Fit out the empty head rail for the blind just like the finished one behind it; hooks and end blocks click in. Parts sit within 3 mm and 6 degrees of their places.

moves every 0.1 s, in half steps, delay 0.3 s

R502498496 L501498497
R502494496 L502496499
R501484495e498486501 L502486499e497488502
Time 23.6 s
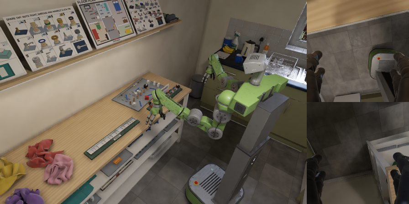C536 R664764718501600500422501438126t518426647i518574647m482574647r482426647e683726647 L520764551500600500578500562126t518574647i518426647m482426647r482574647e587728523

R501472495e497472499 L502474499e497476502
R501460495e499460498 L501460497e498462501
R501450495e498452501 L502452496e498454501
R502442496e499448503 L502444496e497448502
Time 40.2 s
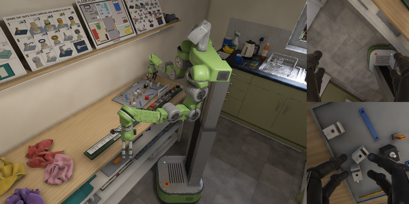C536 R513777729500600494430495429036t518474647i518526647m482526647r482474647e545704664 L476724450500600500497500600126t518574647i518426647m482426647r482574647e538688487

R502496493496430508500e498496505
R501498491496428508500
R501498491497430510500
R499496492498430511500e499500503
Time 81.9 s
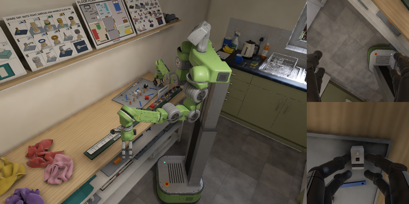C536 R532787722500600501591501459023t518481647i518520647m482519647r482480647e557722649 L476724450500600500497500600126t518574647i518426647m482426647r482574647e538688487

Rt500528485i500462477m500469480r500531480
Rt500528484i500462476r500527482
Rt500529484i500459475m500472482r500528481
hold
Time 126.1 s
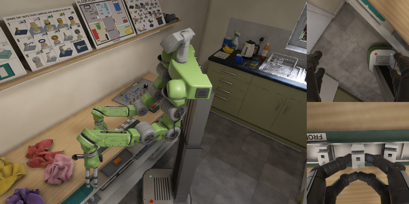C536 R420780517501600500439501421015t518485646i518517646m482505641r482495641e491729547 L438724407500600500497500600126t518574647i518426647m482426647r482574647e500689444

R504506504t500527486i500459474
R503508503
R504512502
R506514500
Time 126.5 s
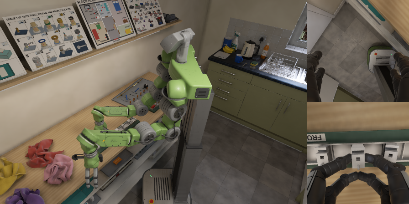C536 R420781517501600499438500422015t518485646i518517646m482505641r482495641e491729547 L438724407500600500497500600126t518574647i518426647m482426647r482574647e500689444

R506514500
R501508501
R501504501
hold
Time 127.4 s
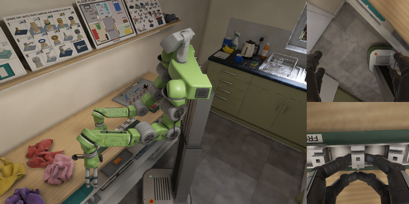C536 R420785517501600499438500422015t518485646i518516645m482505641r482495641e491730547 L438724407500600500497500600126t518574647i518426647m482426647r482574647e500689444

Rt500499499i500502499m500501499r500499499
Rt500498499i500502499m500502499r500498499
Rt500493500i500507500m500510502r500490502
Rt500492500i500507500m500514503r500487503
Rt500495501i500505501m500514504r500487504
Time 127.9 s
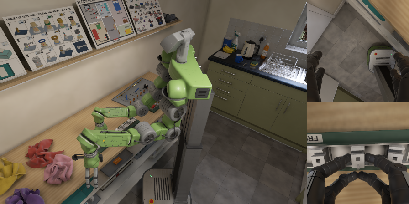C536 R420785517501600499438500422020t518483646i518519646m482507642r482493642e491730547 L438724407500600500497500600126t518574647i518426647m482426647r482574647e500689444

Ri500501501m500510503r500490503
hold
R503492503m500503501
R503482503
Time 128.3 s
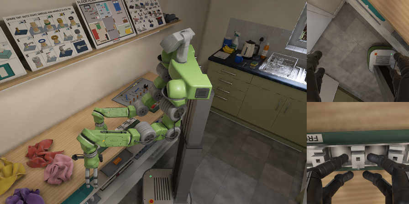C536 R420785517501600499438500422034t518475646i518525646m482519644r482482645e491730547 L438724407500600500497500600126t518574647i518426647m482426647r482574647e500689444

R504470502r500499500
R501464501m500501500r500499500
R501460501
R503464503
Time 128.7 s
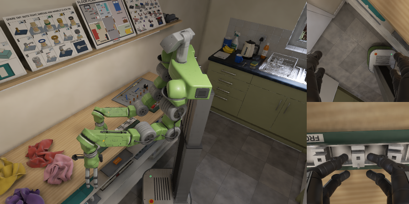C536 R421783517501600499438500422033t518475647i518525647m482524646r482476646e491730547 L438724407500600500497500600126t518574647i518426647m482426647r482574647e500689444

R503474503
R501484504
hold
R501496501
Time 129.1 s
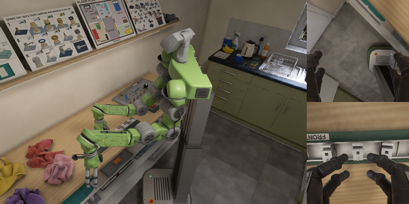C536 R421775517501600499438499422033t518475647i518525647m482525646r482475646e491728547 L438724407500600500497500600126t518574647i518426647m482426647r482574647e500689444

hold
hold
Rt500499500i500501500m500501500r500499500
Rt500490503i500510503m500510503r500490503
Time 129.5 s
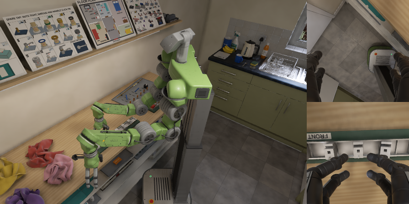C536 R421773518501600499438500422033t518475647i518525647m482525646r482475646e490728547 L438724407500600500497500600126t518574647i518426647m482426647r482574647e500689444

Rt500477504i500527504m500527504r500473504
Rt500462502i500539502m500538502r500462502
Rt500461497i500540497m500539497r500460497
Rm500527496r500473496
Rt500486497
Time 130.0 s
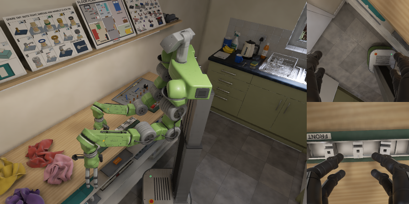C536 R420773518501600499438500422064t518460650i518540651m482540650r482460650e490728547 L438724407500600500497500600126t518574647i518426647m482426647r482574647e500689444

Rt500495499
hold
hold
R503492503t500505500i500496500m500496500r500503500
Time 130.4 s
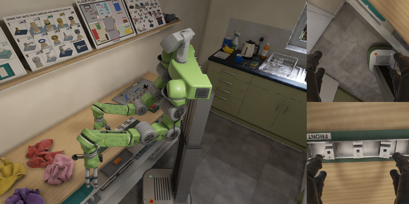C536 R420773518501600499438500422126t518426647i518573647m482573647r482427647e490728547 L438724407500600500497500600126t518574647i518426647m482426647r482574647e500689444

R504484502t500511500i500491500m500490500r500509500
R504472504500498500500t500512500i500488500m500489500r500511500
R502464514500496500500t500510499i500489499m500489499r500510499
R501466534501490501500t500507499i500489499m500489499r500510499
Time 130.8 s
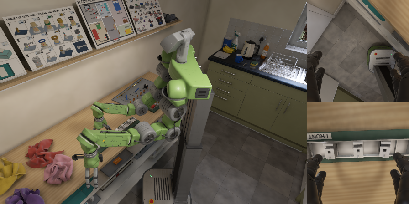C536 R421772518501600499438500422126t518428647i518571647m482572647r482428647e490727547 L438724407500600500497500600126t518574647i518426647m482426647r482574647e500689444

R503474557501482501500t500505500i500489500m500489500r500511500
R507486584503474503500t500505500i500488500m500488500r500512500
R507498605503466503500t500506500i500487498m500487499r500512500
R507506616503462503500t500507500i500488494m500488495r500512496
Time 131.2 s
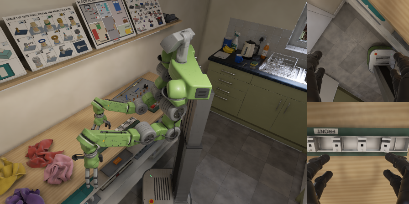C536 R421766522500600499443499418099t518441646i518557646m482557646r482442647e490726548 L438724406500600500497500600126t518574647i518426647m482426647r482574647e500688444

R505508621506462503500t500508500i500487488m500488489r500512491
R507508619507462505500t500509500i500487486m500487485r500513485
R507508619506462503500t500509496i500489489m500489488r500511487
R507508619507462502500t500509492i500490495m500489494r500511492
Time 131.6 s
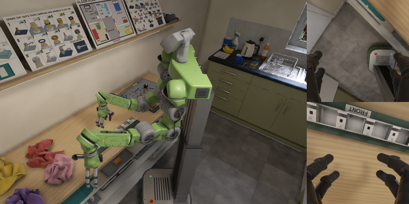C536 R422766545498600500465499406077t518449647i518541643m482542644r482457645e495728557 L438724407500600500497500600126t518574647i518426647m482426647r482574647e500688444

R507510619508460503500t500509488i500490498m500490498r500510497
R505512623507460505500t500512488i500488500m500488500r500511500
R505512623508462503500t500511491i500495500m500495500r500510500
R505510623508462503500t500509495i500495500m500495500r500505500
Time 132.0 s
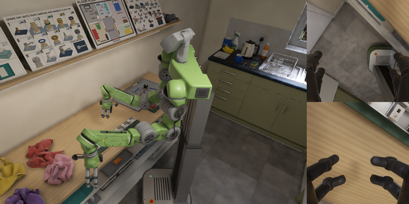C536 R423767571495600503493503400051t518460641i518527631m482528631r482471631e499729565 L438724407500600500497500600126t518574647i518426647m482426647r482574647e500688444

R506510625508462503500t500508499m500497500r500504500
R505510626508462503500t500507500
R505510626510462502500r500502500
R502510623510462502500t500505500i500499500
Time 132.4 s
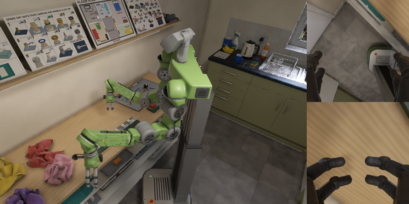C536 R424770598491599505523507403030t518473631i518519631m482520631r482481631e501729573 L438724407500600500497500600126t518574647i518426647m482426647r482574647e500689444

R502510620510462502500t500502500
R504508619510462502500t500502498i500495498m500495498r500505498
R508508618510462502500t500502500i500500501m500499500r500500499
R507508619510462502500t500503499i500497499m500497499r500503499
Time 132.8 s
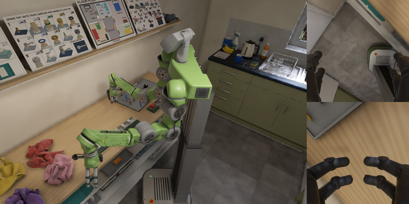C536 R425772622489599507546512412022t518479631i518517630m482517631r482483631e498727583 L438724407500600500497500600126t518574647i518426647m482426647r482574647e500689444

R504508619510462502500t500502501i500502501m500502501r500498501
R503506606510466502500
R501504586508472503500
R502502558507480502500
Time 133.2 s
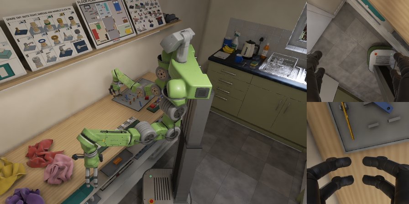C536 R426775648486599509569517430017t518482630i518515630m482515630r482485630e495722595 L438724407500600500497500600126t518574647i518426647m482426647r482574647e500689444

R504500534506488503500
R505498514
hold
hold
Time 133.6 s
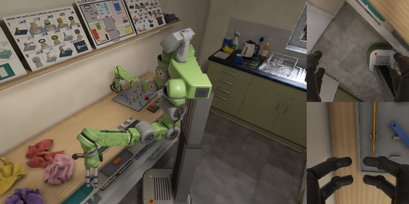C536 R426777668483598511583520448017t518483631i518517630m482516631r482484631e491716606 L438724407500600500497500600126t518574647i518426647m482426647r482574647e500689444

R500498497
hold
hold
R500498497
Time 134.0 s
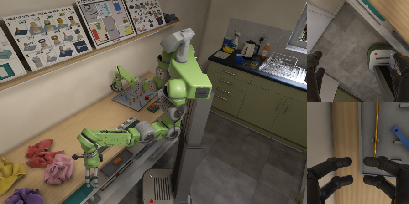C536 R427776669482598512583522449017t518483631i518517631m482517631r482484631e492715607 L438724407500600500497500600126t518574647i518426647m482426647r482574647e500689444

hold
R502496496
hold
hold
hold
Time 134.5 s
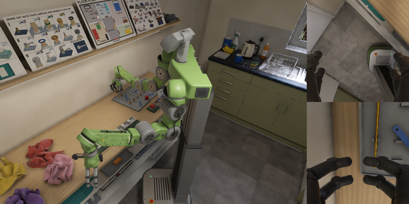C536 R426776669482598512583522449017t518483631i518517631m482517631r482484631e492716607 L438724407500600500497500600126t518574647i518426647m482426647r482574647e500689444

B498497500
B491490500
B481480500
R508500506500500500500 B472470500
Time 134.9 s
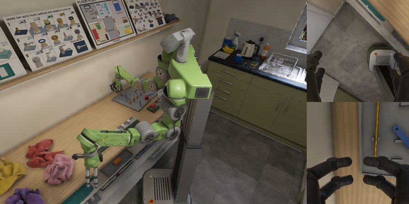C536 R426776669482598512583522449017t518483631i518517631m482517631r482484631e492716607 L438724407500600500497500600126t518574647i518426647m482426647r482574647e500689444

B466461501
B461456501
B459455500
B461457500
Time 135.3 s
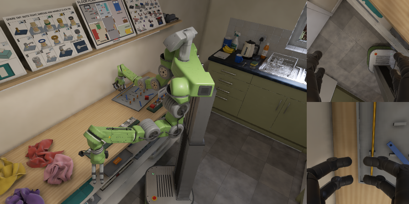C536 R434776678482598513583522449017t518483631i518517631m482517631r482484631e499716615 L446725416500600500497500600126t518574647i518426647m482426647r482574647e508688452

B465461500
B471468500
B479476500
B489487500
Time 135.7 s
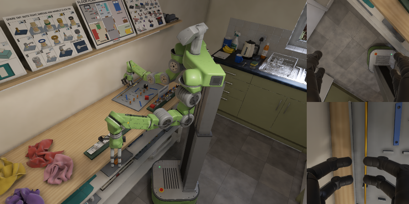C536 R452777699482598512583522449017t518483631i518517631m482517631r482484631e515716634 L465723438500600499497501600126t518574647i518426647m482426647r482574647e524688471

hold
hold
hold
hold
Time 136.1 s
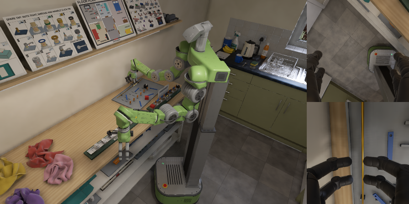C536 R459776708482598512583522449017t518483631i518517631m482517631r482484631e524716645 L472723446499600499497501600126t518574647i518426647m482426647r482574647e533689482

hold
hold
hold
hold
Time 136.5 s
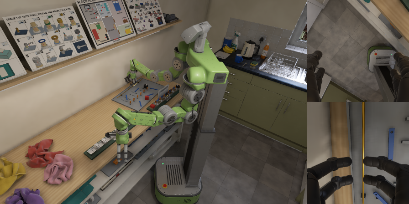C536 R458776706482598512583521449017t518483631i518517631m482517631r482484631e524716645 L470724445500600500497500600126t518574647i518426647m482426647r482574647e533689482

hold
hold
E508500
E532500
